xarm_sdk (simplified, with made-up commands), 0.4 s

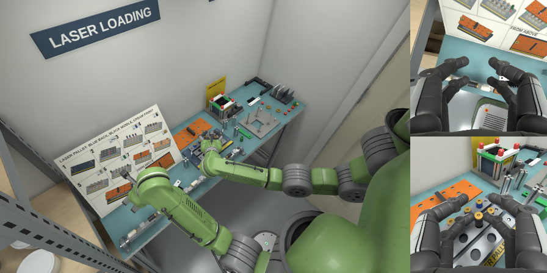R 632 -61 63, 70 -59 -40, -64 -77 2, 30, tips 19 -23 146, 18 23 147, -18 14 148, -18 -15 148. L 532 359 166, 48 14 -87, 28 -96 1, 30, tips 18 23 147, 18 -23 147, -18 -23 147, -18 23 147. Base. Camera 151 381 874, 48 -40 -78, -64 -77 0
right.set_servo_cartesian([632.5, -60.9, 63.3, 177.3, -66.3, -37.3])
right.set_gripper_position(202)
right.move_thumb(18.6, -22.7, 146.2)
right.move_index(18.4, 23.3, 146.6)
right.move_middle(-18.4, 13.7, 147.6)
right.move_ring(-18.4, -14.5, 147.6)
left.set_servo_cartesian([532.0, 358.8, 166.2, 179.6, -29.9, 16.6])
left.set_gripper_position(200)
left.move_thumb(18.4, 22.6, 146.6)
left.move_index(18.4, -23.0, 146.7)
left.move_middle(-18.4, -23.3, 146.9)
left.move_ring(-18.4, 23.0, 146.6)
base.move(0.0, 0.0, 0.0)

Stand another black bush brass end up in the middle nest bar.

right.set_servo_cartesian([632.0, -62.3, 53.6, 178.8, -65.3, -38.6])
right.set_gripper_position(204)
right.move_thumb(18.6, -23.5, 146.2)
right.move_index(18.4, 23.2, 146.6)
right.move_middle(-18.4, 8.0, 145.6)
right.move_ring(-18.4, -8.6, 145.7)
left.set_servo_cartesian([532.2, 358.8, 166.1, 179.7, -29.9, 16.6])
left.set_gripper_position(203)
left.move_thumb(18.4, 23.3, 146.7)
left.move_index(18.4, -22.9, 146.7)
left.move_middle(-18.4, -23.4, 147.1)
left.move_ring(-18.4, 23.2, 146.8)
base.move(-0.1, 0.1, 0.0)
